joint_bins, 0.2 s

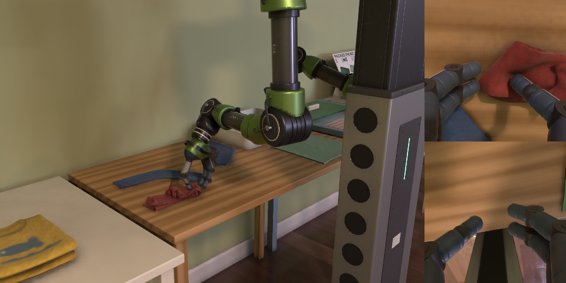R joints -14 -22 133 37 -93 119, 309 -97 161, 0 0 -100, -13 -99 0, 27, tips 0 -23 145, 12 22 146, -12 21 146. L joints -13 -13 102 -43 -96 -83, 373 239 25, 0 6 -100, 7 100 6, 33, tips 0 26 146, 12 -24 146, -12 -24 146. Torso joints 699. Base. Camera -612 1091 589, 69 -65 -31, -69 -73 -1

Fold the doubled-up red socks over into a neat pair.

128 128 128 128 128 128 54 128 128 128 128 128 128 128 128 128 128 128 125 128 130 129 66 128 128 128 128 128 128 128 128 128 128 128 128 128
